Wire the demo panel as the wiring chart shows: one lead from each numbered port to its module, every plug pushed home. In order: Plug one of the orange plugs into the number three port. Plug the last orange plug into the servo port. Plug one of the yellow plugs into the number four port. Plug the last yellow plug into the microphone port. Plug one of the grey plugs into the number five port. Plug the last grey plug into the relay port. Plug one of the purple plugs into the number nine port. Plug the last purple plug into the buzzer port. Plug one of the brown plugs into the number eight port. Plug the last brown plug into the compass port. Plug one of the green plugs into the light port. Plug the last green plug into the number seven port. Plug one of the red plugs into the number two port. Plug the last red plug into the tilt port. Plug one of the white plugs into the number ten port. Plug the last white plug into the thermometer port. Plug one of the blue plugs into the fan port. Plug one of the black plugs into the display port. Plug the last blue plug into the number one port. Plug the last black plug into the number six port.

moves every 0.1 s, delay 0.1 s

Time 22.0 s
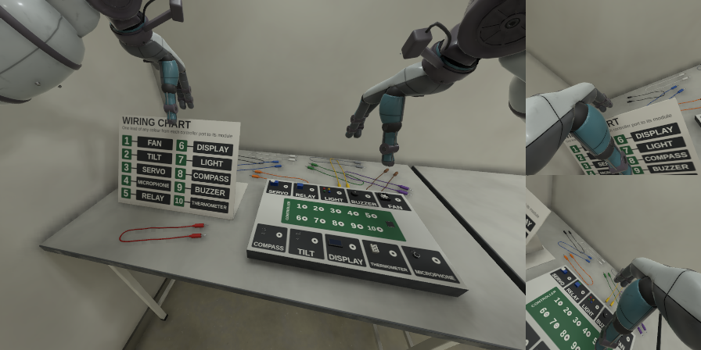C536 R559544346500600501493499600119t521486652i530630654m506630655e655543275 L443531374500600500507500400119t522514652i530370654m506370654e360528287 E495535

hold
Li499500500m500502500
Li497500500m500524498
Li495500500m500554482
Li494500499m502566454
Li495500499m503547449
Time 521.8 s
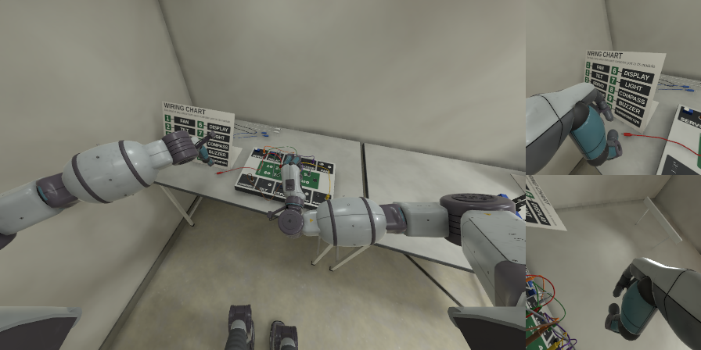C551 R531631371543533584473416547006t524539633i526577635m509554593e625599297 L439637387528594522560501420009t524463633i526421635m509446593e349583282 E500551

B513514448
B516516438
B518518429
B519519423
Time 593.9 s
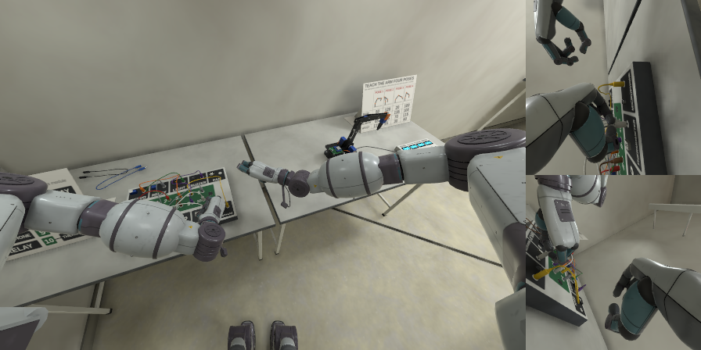C551 R478646375441557556429429498006t524539633i526577635m509554593e619570317 L436666342430559541454509411000t523454633i527433635m509445580e360581298 E500551

L499509499
L499508498
L499509498
L499510498
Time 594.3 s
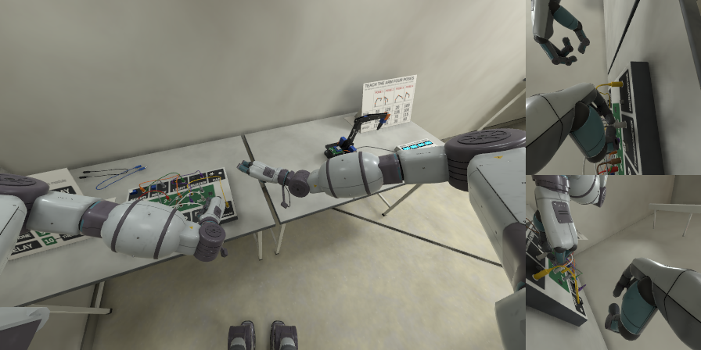C551 R478646375441557556429429498006t524539633i526577635m509554593e619570317 L436667343431559541455509411000t522454633i527433635m509444579e360581298 E500551

hold
L499510498
hold
L498509498
L498506498
L498505498
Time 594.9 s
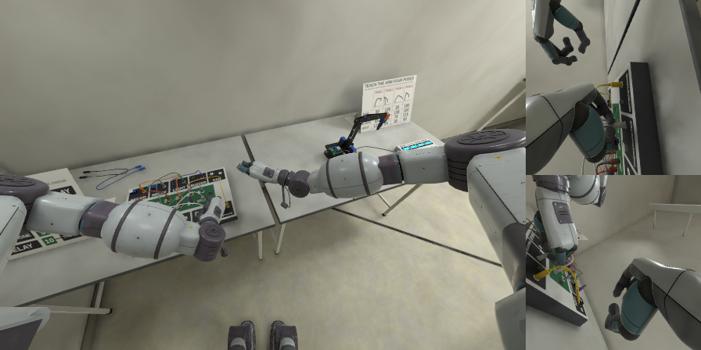C551 R478647375441558556429429498006t524539633i526577635m509554593e619570318 L436667343431559541455509411000t521454633i527432635m509444579e360582298 E500551

hold
hold
L499505498
hold
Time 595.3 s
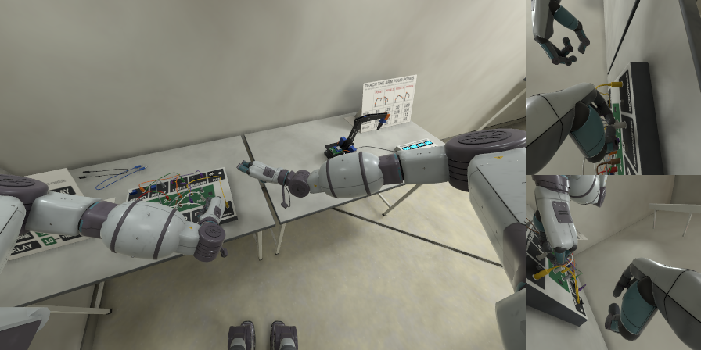C551 R478646375441557556429429498006t524539633i526577635m509554593e619570317 L436667342431559541455509411000t521454633i528433635m509444579e359581298 E500551

hold
Li503517490
Lt504489494i502510494m500501504
Lt503500498i500498498m500500507
Lt502506500i498491500m500502510
Lt503507501i499491501m500500506
Lt503507501i499492501
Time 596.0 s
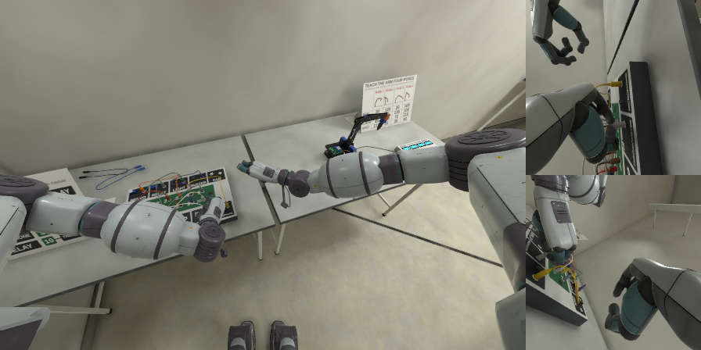C551 R478646375441558556429429498006t524539633i526577635m509554593e619570317 L436667342431559541454508411000t522455632i527429634m509446586e360582298 E500551

Lt501503500i500497500m500499504
L500500500t500500499i500501500m500500504
R502498499 L501499499t499499500i500502500
R509486496498502498500 L507494496e505499505
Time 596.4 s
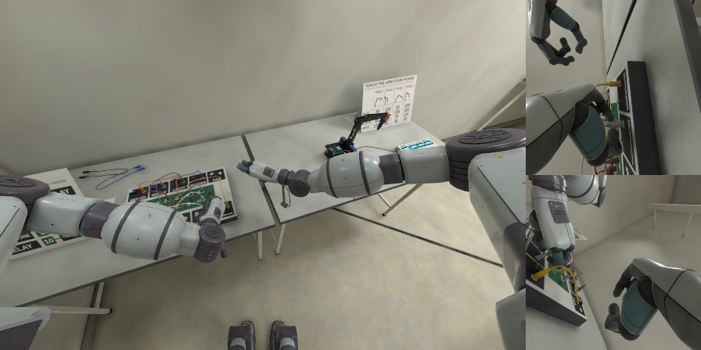C551 R478646375441557557429429498006t524539633i526577635m509554593e619569317 L436668342430559541454508411007t525461633i526422635m509445592e360582298 E500551

R516476494496503497500 L512487493e507499508
R518472493495504497500 L515476492e506497508
R516477493494503497500 L513468492499499500500e501493506
R513478494494503498500 L506456496499498498500e495484502
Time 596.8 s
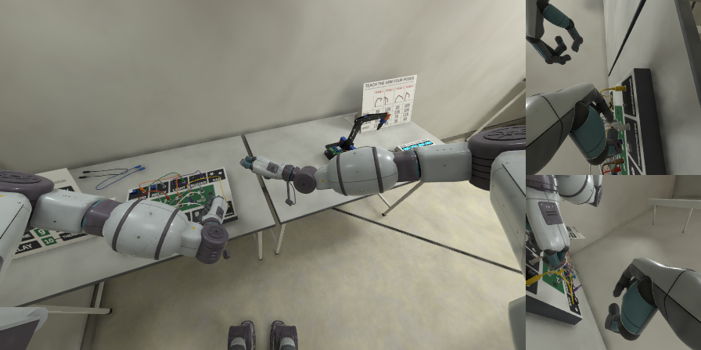C551 R483638373445562556427432504006t524539633i526577635m509554593e626564313 L440663340431559541454508412006t524461633i526423635m509446592e361581300 E500551

R511480495495504498500 L496451501497495495500e486475495
R511483495495504498500 L482458505495492492500e474471483
R511482496495504499500 L471466509494490489500e467469472
R511484495495504499500 L465476510494489487500e465470465
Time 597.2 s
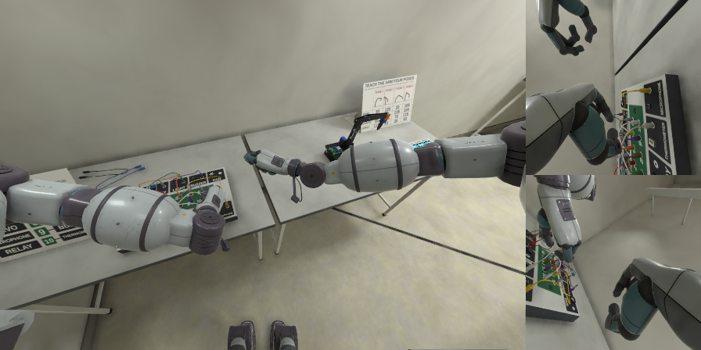C551 R488630371450567554425435512006t524539633i526577635m509554593e632556310 L439645339432565535460507409006t524461633i526423635m509446592e356572298 E500551

R510484495495505499500 L465483510495488486500e468474462
R510482497495505500500 L466487510495488487500e472477462
R511483497495505501500 L467489510496489487500e475479462
R511485496495505501500 L468492509496489486500e477481463
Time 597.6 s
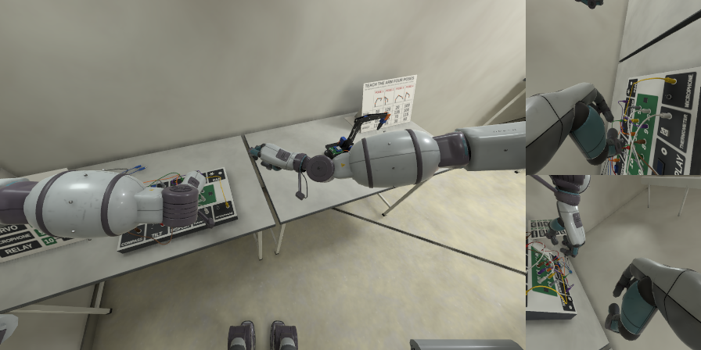C551 R493623369454571553426436522006t524539633i526577635m509554593e636547308 L425637343441579519476506403006t524460633i526423635m509446593e343561283 E500551

R511485496496504501500 L468493509497489486500
R510483496496504502500 L468492510498488486500
R510483496496505502500 L468493509498488486500
R511483496496505503500 L468494508499489486500
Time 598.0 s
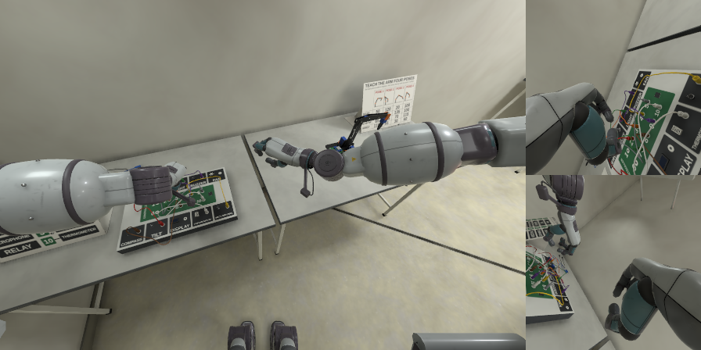C551 R498616367456574551429436530006t524539633i526577635m509554593e639540304 L413634346455589506493504400006t524460633i526423635m509446593e334554268 E500551

R511484496496505503500e510489488 L467494508500489487500
R511484496496504504500e510489488 L467494509500488487500
R512482496497504504500 L466494510501488486500
R512483496497504504500 L464495510501488486500
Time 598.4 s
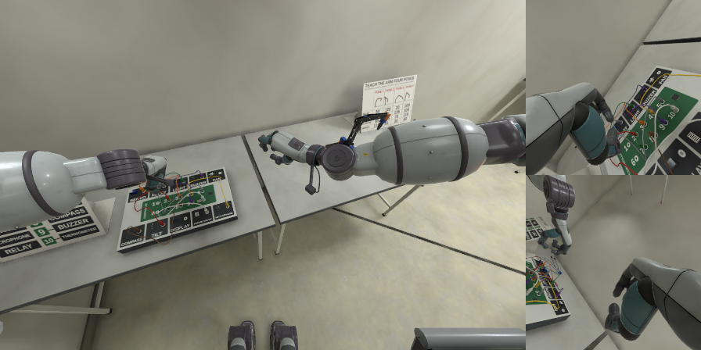C551 R502609366456575550435435539006t524539633i526577635m509554593e643536299 L400632350473596499510502401006t524460633i526423635m509446593e329549254 E500551

R512481495497504505500 L461494510502488487500
R513480495497504505500 L457493511503488488500
R515478494498504506500e514495479 L454493511503490489500
R516476494498504506500e515495476 L457492512503493492500
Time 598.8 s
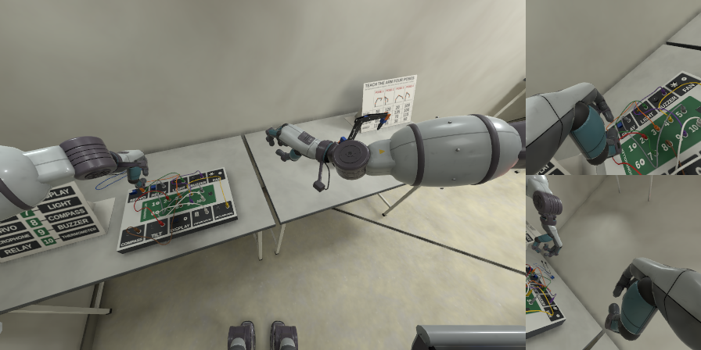C551 R507601364454574549441433545006t524539633i526577635m509554593e649534291 L385630354492600498527500404006t524461633i526423635m509446593e326545241 E500551

R517474493498504506500e516496473 L465494510502496495500
R520470494499503504500e517494469 L480497506
R518474493500501503500e516493471
R511483496e509496482
